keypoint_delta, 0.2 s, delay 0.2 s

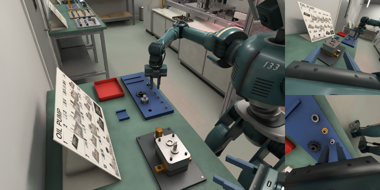R 56 564 882, -1 100 1, 100 1 1, 23. L 222 493 333, -75 13 65, 66 1 75, 75. Base. Camera 631, -1 57 82, 100 2 0

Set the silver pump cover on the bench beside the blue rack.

R506417424481499495519500503 L500500500500501500500501500 B500500500
